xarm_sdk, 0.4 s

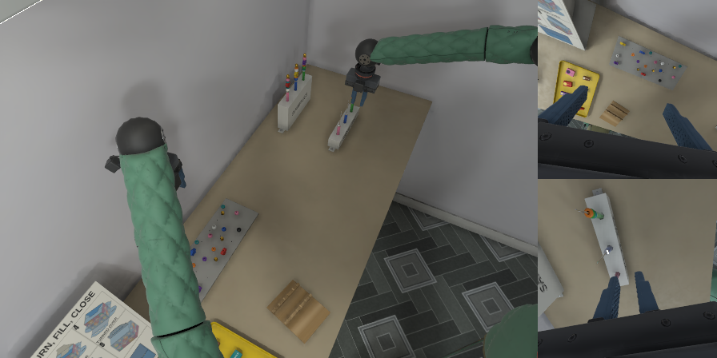R 559 -899 193, 0 -1 -100, -99 15 0, 23. L 888 -149 421, 0 0 -100, 0 -100 0, 110. Base. Camera 501 206 1123, 22 -56 -80, -94 -33 -2
right.set_servo_cartesian([558.9, -899.2, 193.4, -179.8, -0.5, -98.6])
right.set_gripper_position(177)
left.set_servo_cartesian([888.0, -149.5, 421.5, -179.9, 0.1, 0.0])
left.set_gripper_position(850)
base.move(0.0, 0.0, 0.0)

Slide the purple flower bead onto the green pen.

right.set_servo_cartesian([574.4, -799.8, 184.7, -180.0, -0.1, -98.5])
left.set_servo_cartesian([888.2, -149.7, 421.4, -179.9, 0.1, 0.0])
